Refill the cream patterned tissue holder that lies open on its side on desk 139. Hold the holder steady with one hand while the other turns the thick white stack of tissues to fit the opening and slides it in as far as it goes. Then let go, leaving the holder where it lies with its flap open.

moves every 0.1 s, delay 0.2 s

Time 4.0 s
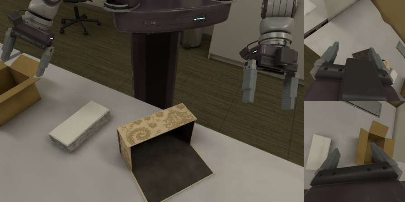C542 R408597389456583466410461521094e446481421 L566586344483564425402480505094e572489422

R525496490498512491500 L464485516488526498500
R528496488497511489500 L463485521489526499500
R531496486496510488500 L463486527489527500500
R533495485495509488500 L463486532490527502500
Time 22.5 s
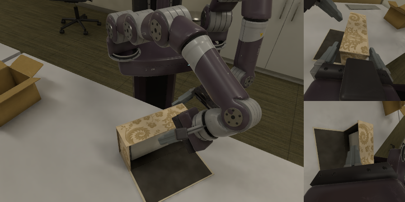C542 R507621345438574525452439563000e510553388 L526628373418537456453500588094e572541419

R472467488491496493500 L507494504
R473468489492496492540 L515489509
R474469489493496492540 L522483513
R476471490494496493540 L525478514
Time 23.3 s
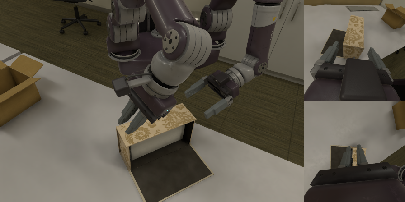C542 R487598335453588502435464567042e493532398 L541616381419538455452501588094e581530431

R499499501500500500523 L516482510
L505493504
R500500500
hold
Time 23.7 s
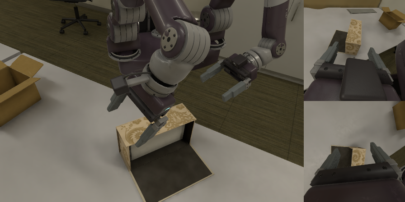C542 R488598335453588502435464567094e493532398 L549608385419538456452501588094e583525439

hold
hold
L499499501
R500499501
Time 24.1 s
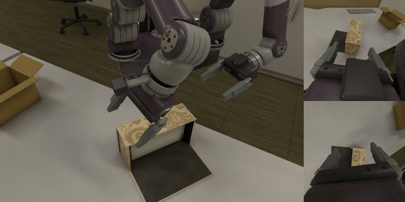C542 R488598335453588502435464567094e493532398 L549608385419538456452500588094e583525439

L499499501
hold
hold
hold
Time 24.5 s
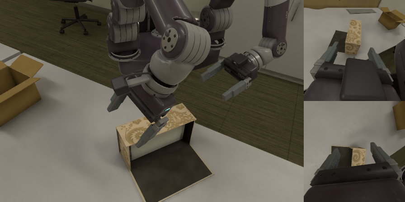C542 R488598335453588502435464567094e493532398 L548608385419538456452500588094e583525439

hold
hold
hold
hold
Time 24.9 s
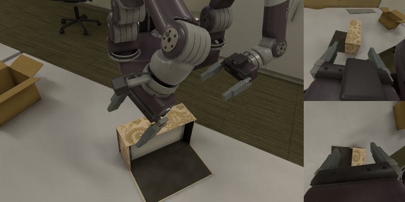C542 R488598335453588502435464567094e493532398 L548608385419538456452500588094e583525439

done
